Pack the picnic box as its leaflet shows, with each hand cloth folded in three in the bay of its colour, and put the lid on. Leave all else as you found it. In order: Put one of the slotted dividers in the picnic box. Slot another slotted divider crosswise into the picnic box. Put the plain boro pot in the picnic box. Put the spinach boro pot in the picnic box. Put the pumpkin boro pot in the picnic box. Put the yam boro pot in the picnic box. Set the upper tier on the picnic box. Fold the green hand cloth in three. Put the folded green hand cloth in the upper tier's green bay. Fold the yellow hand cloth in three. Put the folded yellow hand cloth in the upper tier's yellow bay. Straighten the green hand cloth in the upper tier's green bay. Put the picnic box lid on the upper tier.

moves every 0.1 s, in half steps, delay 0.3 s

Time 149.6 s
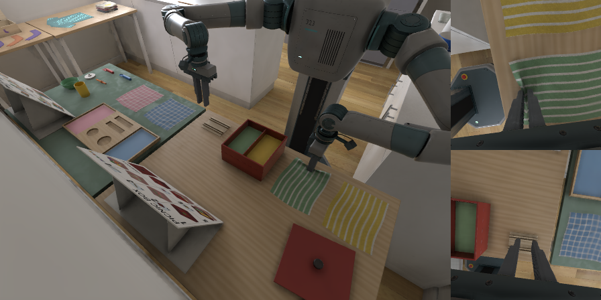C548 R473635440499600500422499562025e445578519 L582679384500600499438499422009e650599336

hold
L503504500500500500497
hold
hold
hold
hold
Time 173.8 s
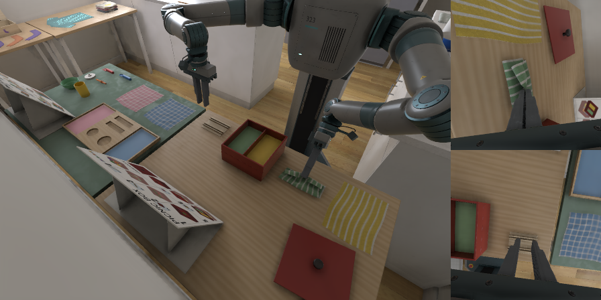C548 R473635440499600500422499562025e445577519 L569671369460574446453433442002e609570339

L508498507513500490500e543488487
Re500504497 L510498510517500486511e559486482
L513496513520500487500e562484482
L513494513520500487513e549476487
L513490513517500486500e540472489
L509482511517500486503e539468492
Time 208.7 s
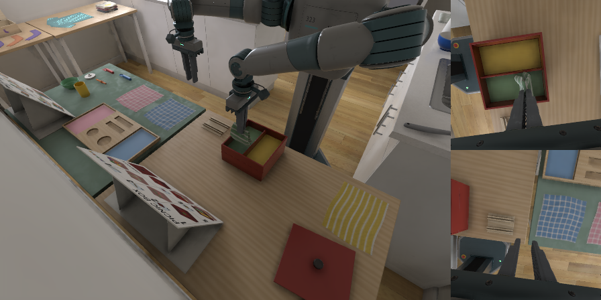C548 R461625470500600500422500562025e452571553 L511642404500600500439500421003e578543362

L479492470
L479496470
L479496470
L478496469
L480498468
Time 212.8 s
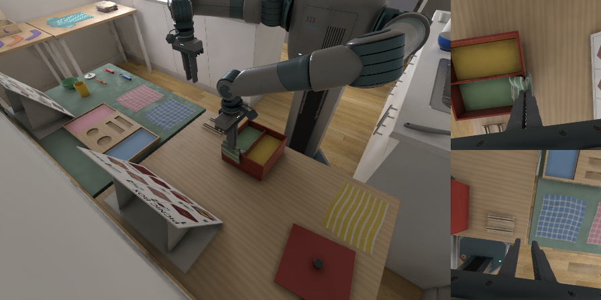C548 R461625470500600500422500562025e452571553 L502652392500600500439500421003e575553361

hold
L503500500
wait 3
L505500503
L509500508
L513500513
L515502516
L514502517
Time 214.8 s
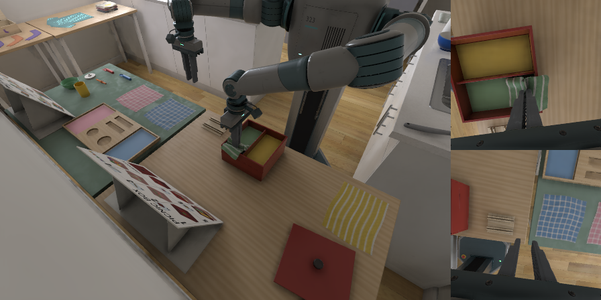C548 R461625470500600500422500562025e452571553 L506656399500600500439500421003e575553361

L512508516e492500506
L514508515
L514506515
L515506516
L516504518
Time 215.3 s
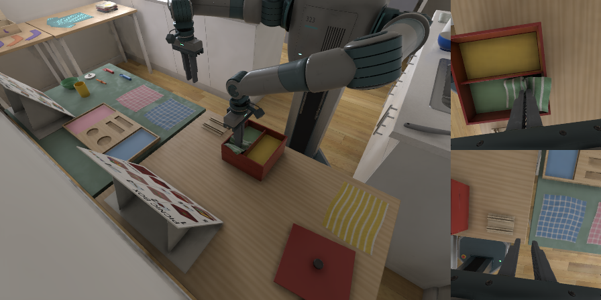C548 R461625470500600500422500562025e452571553 L509658402500600500439500421003e574554362

L518502519
L516502518
L516502518
L518502516
L518502516
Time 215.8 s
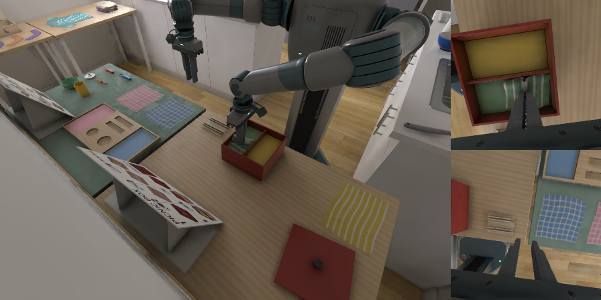C548 R461625470500600500422500562025e452570553 L512660406500600500439500421003e574553362

L516502518
L512502516
L510502513
L507500509
hold
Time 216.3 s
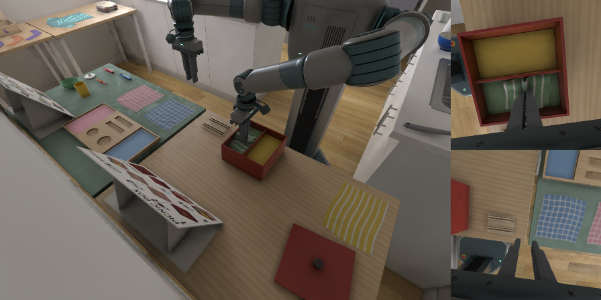C548 R461625470500600500422500562025e452570553 L515661409500600500439500421003e574552362

hold
hold
L503500500500500500514
L503500500500500500506
hold
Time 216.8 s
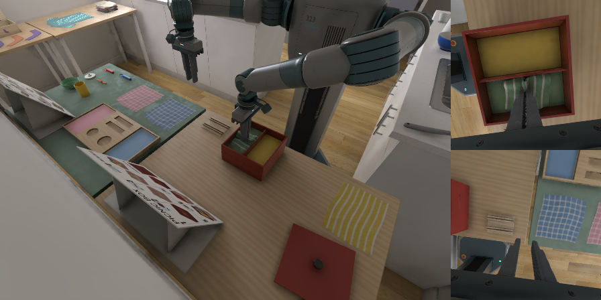C548 R461625470500600500422500562025e452570553 L516661411500600500439500421003e573552363

L503498500500500500504
hold
L503500500
L503500500500500500505
L503502500
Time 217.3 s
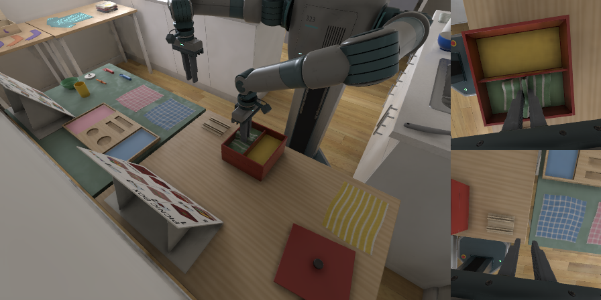C548 R461625470500600500422500562025e452570553 L516661411500600500439500421012e573553363

L503500500500500500505
L503502500
hold
hold
hold
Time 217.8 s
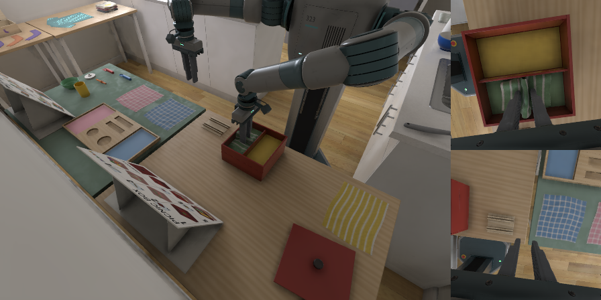C548 R461625470500600500422500562025e452570553 L516662411500600500439500421022e573553363

L501500502
hold
hold
L503500500
hold
L503502500
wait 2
L503500500
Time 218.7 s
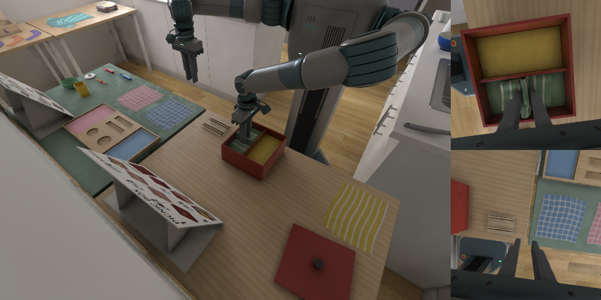C548 R461625470500600500422500562025e452570553 L516662411501600500439500421022e573553363

hold
hold
hold
L503500500
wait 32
L503500500500500500505
hold
hold
L503498500
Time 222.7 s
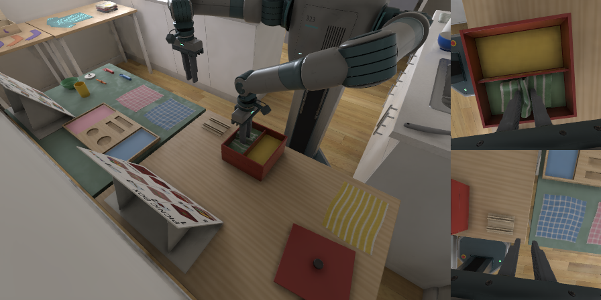C548 R461625470500600500422500562025e452570553 L516663411500600500439500421022e573554363

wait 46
L503498500498500501504
hold
L503498500500500500505
hold
hold
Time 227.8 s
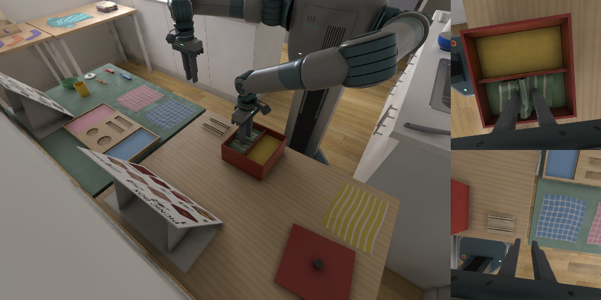C548 R461625470500600500422500562025e452570553 L516663411500600500439500421031e573554363

L503500500
L503500500500500503505
L503502500
L503500500500500500500
hold
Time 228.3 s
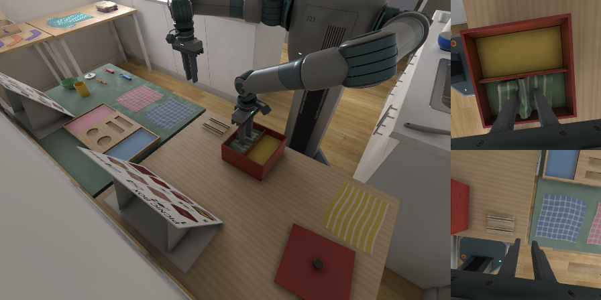C548 R461625470500600500422500562025e452570553 L516663411501600500439500421041e573554363

hold
L501500502
hold
hold
hold
hold
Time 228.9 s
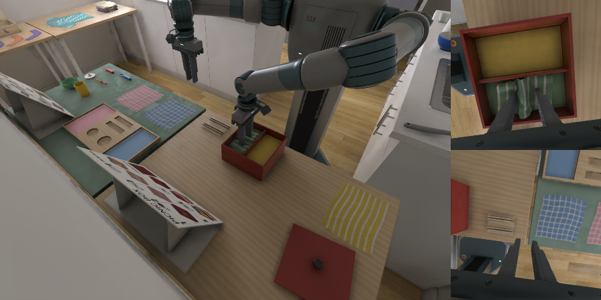C548 R461625470500600500422500562025e452570553 L516663411501600500439500421041e573554363

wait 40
L503500500500500503504
hold
L503498500
L503494500500500500500
L502490499500500500505
L502494499
hold
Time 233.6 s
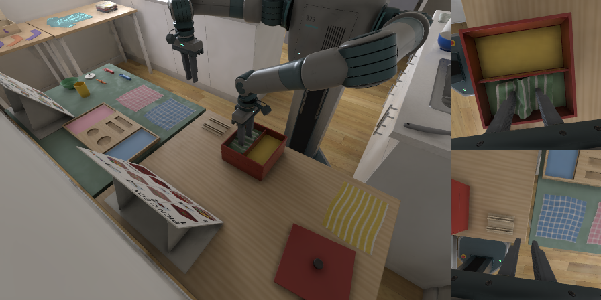C548 R461625470500600500422500562025e452570553 L516663411500600500439500421045e573554363

L503502500
L503502500
hold
hold
hold
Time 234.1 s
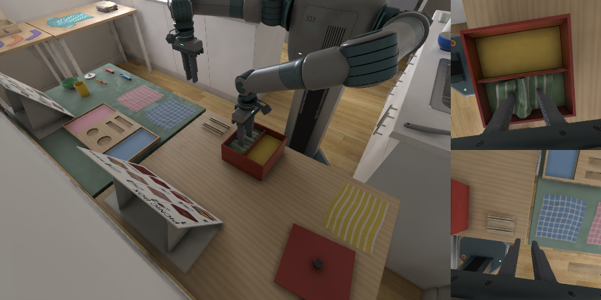C548 R461625470500600500422500562025e452570553 L516662411500600500439500421050e573553363

hold
L503502500
hold
L503504500
L503504500500500500505
L502504499
L500504497500500500504
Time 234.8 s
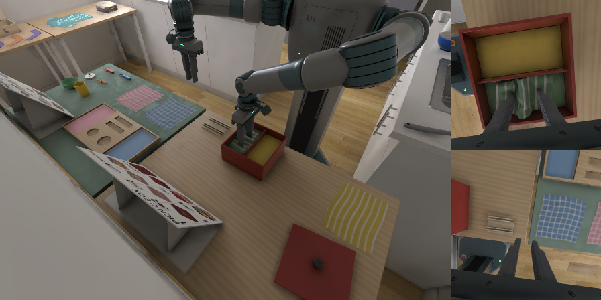C548 R461625470500600500422500562025e452570553 L516663411500600500439500421050e573554363

hold
L500502497500500500504
L499502496
L499502496500500500505
L499504496
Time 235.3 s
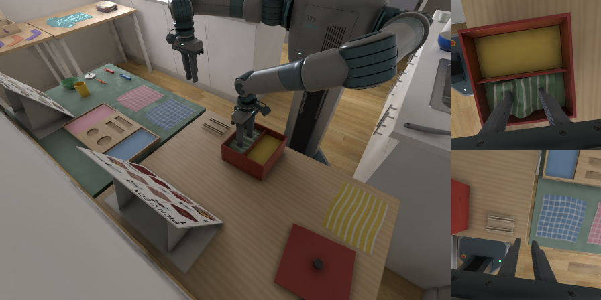C548 R461625470500600500422500562025e452570553 L516663411500600500439500421063e573554363

L499502496498500501504
L499502496
L499502496
hold
hold
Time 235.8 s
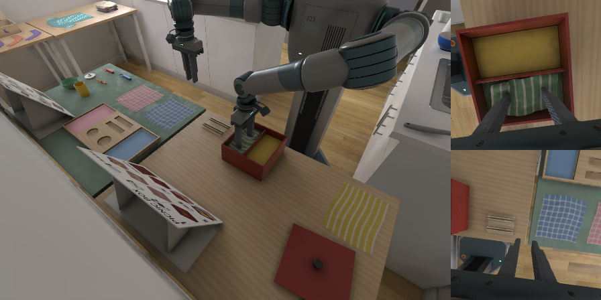C548 R461625470500600500422500562025e452570553 L515663410500600500439500421072e573554363

hold
L503496500
L503490498
L502480499
L503470500
L501462502
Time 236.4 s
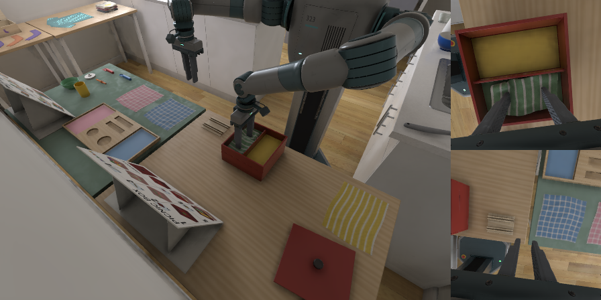C548 R461625470500600500422500562025e452570553 L515663410500600500439500421072e573554363

L503460500
L505458496
L511458494500500500494
L519456488
L529456482500500500494
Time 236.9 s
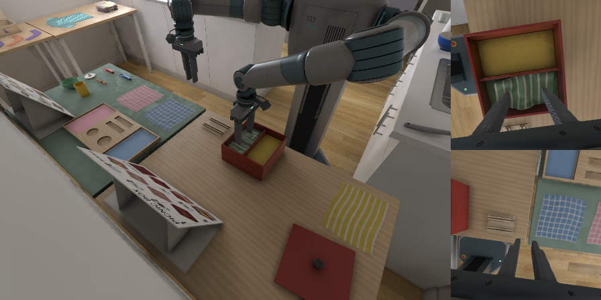C548 R461625470500600500422500562025e452570553 L515656410500600500439500421072e574550362

L536454477
L538456478502500499494
L535460480
L531466481500500500497
L525476486
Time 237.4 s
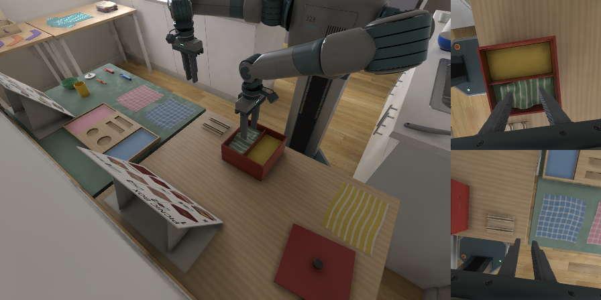C548 R461625470500600500422500562025e452570553 L519647406500600500439500421053e580544359

L517484492
L510492497
hold
hold
L503498500
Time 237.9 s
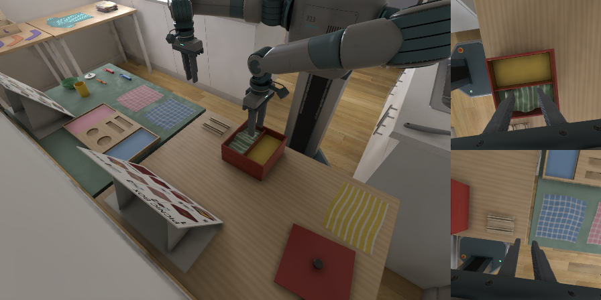C548 R461625470500600500422500562025e452570553 L525641403500600500439500421050e587539355

hold
Re498512497 L506498501500500500503
L513500495
L527502489500500500497
R503496500 L546500477
L565500470
L579500461500500500497
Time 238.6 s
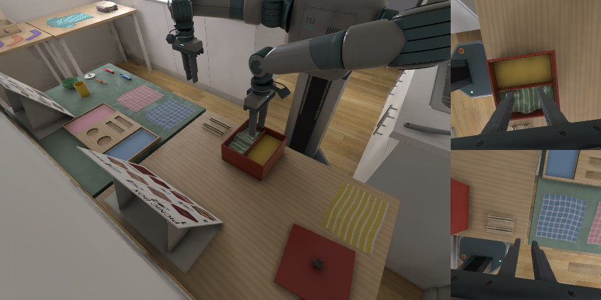C548 R461625470500600500422500562025e452572553 L526641402500600500439500421053e588540355

L586502458500500500495
L586504454e580498463
L584504455
L584502455
L587504455500500497496
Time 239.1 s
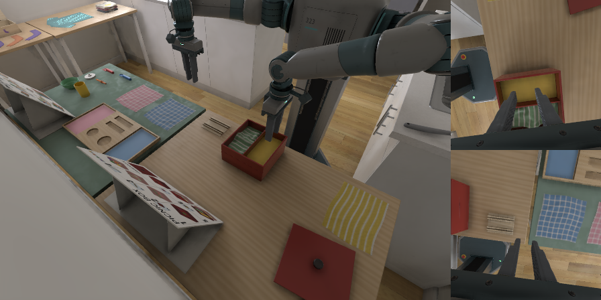C548 R461625470500600500422500562025e452572553 L541641395499600500438500421042e601539348

L587508452e590506473
L589516451
L590522455500500500500
L591526457500500500497e596520481
L590526460500500500507
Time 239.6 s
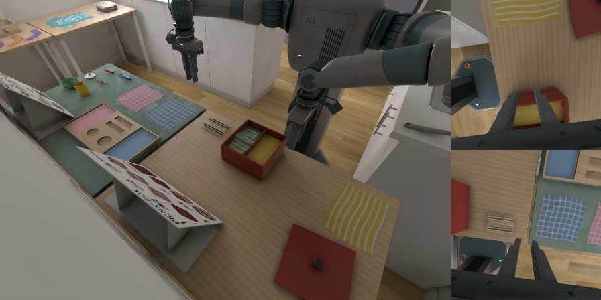C548 R461625470500600500422500562025e452572553 L559643384500600500438500421038e620539340

L590524460
L591524457
L588524454499502498500e613550493
L587528452
L586528454499502498496e616558503
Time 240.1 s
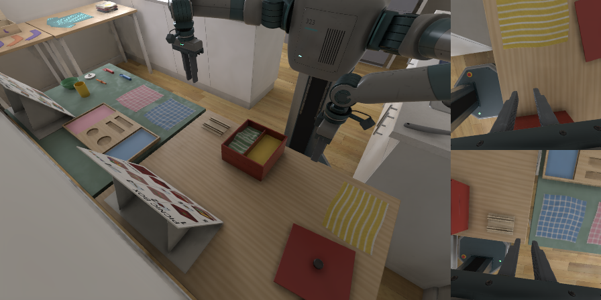C548 R461625470500600500422500562025e452572553 L578648374500600500438500421035e643544336

L588526454
L591524454e626560521
L594522455
L595522456498500501497
L591524457498500501507
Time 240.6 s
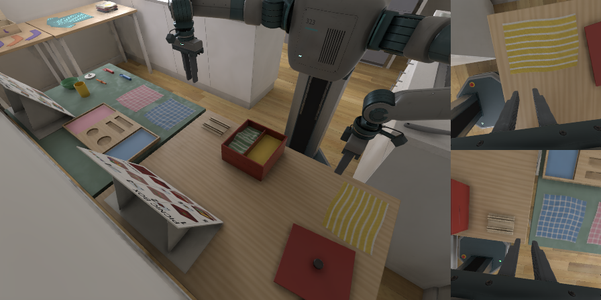C548 R461625470500600500422500562025e452572553 L597655364500600500437500422031e669555336

L586528461e598542545
L569536469
L551542478
L530544489
L515540496
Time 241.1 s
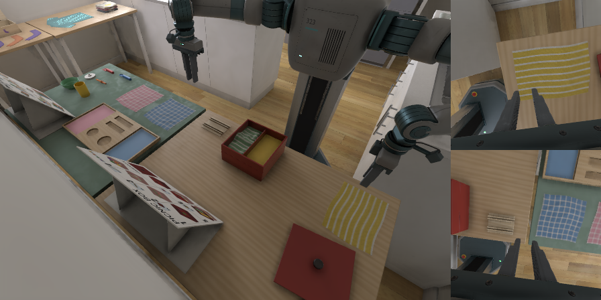C548 R461624470500600500422500562025e452572553 L617660354499600500437499422028e696565345

L507534499
L505528503
L502520503
L501512504
hold
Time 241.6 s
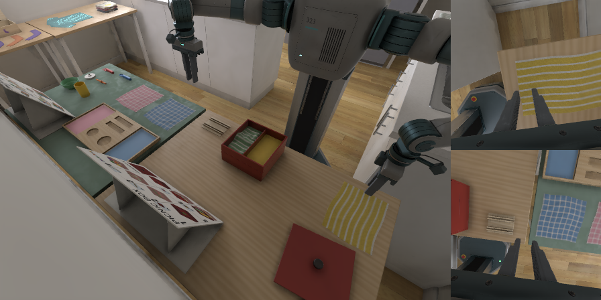C548 R461625470500600500422500562025e452572553 L623670352500600500437500422028e702570348

L501500502
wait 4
L500498503
hold
L500498503500502500500
hold
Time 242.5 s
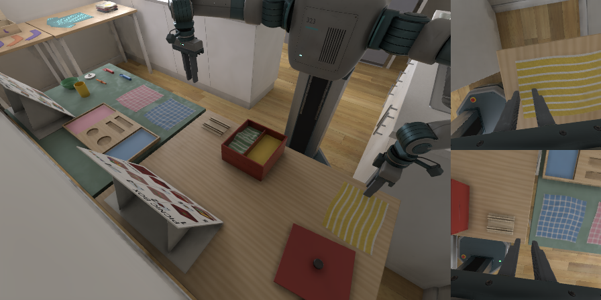C548 R461625470500600500422500562025e452572553 L623672352500600500437499422028e702571348

hold
hold
L499504498
L498510497
L498518497
L499524498
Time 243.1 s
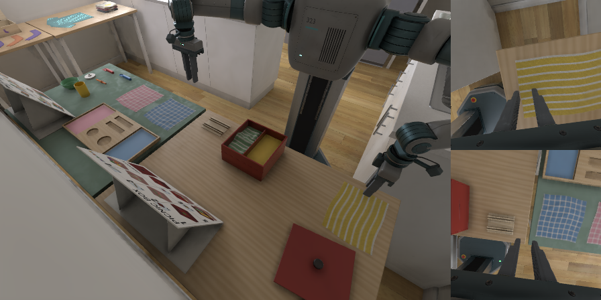C548 R461625470500600500422500562025e452572553 L623672352500600500437499423028e701571348

L500524500
R501498502 L501518502
L501512502
hold
L501504502
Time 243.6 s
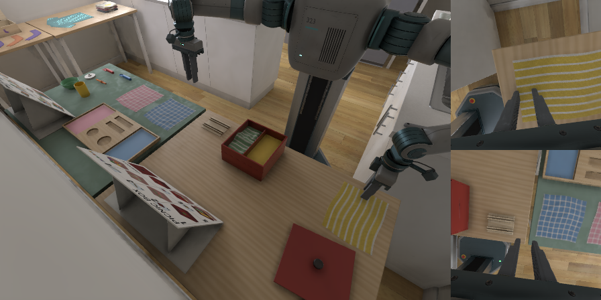C548 R461625470500600500422500562025e452572553 L622676352500600500437500423028e699573346

hold
hold
hold
hold
L501500502
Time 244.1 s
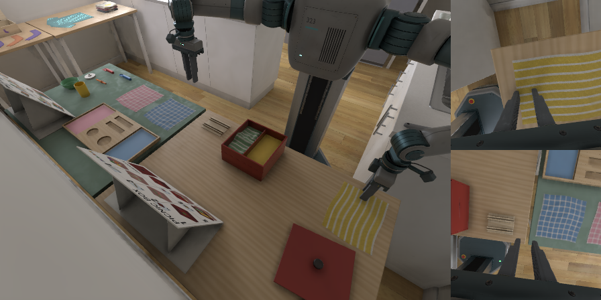C548 R461625470500600500422500562025e452572553 L622678352500600500437500423028e699574346

L501502502
L501504502
L500504500
L500504500
L501506502
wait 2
L503506500500500500496
L503504500
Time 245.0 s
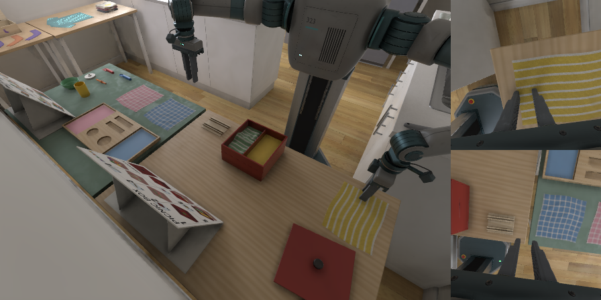C548 R461625470500600500422500562025e452572553 L622679352500600500437500423029e698574346

hold
hold
L500504500498500501497
hold
L501504502500500500497
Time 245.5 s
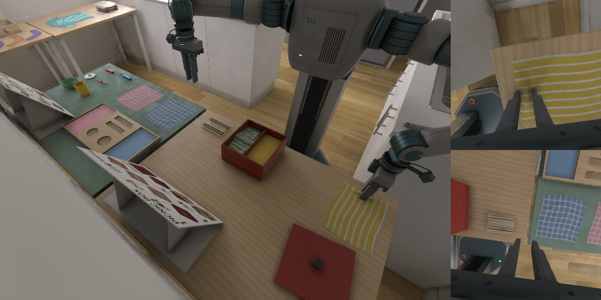C548 R461625470500600500422500562025e452572553 L622679352500600500437500423025e698574346

hold
L503504500500500500497
hold
L503502500498500501497
hold
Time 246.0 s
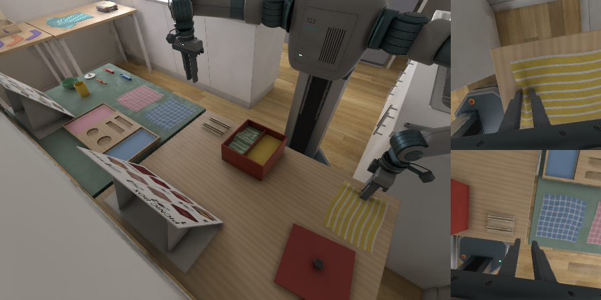C548 R461625470500600500422500562025e452572553 L622679352500600500437500423016e698574346

L502504499500500500497
hold
L501504502500500500497
hold
hold
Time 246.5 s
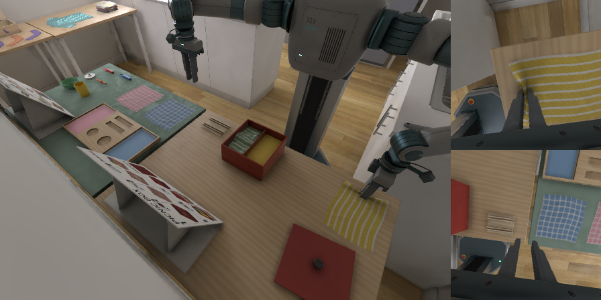C548 R461625470500600500422500562025e452572553 L622679352500600500437500423010e699574346

hold
L503504500500500500497
hold
hold
hold
hold
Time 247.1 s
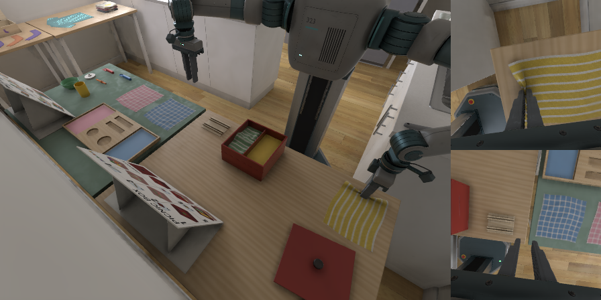C548 R461625470500600500422500562025e452572553 L622679352500600499437499423005e698574346

L501504502500500500504
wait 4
L502498499502500499500
L502494499505500496500
L499488496509498493500
L496480495514498489500
L493476495519500485500
L492474493520500484500
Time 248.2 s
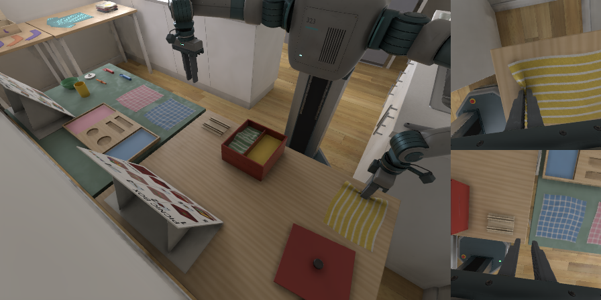C548 R461625470500600500422500562025e452572553 L622678351501600501437502422006e698574346

L494478492520500484504
L494480492519500482500
L493482491519500482504
L490482490519500482500
L489484489519500485500
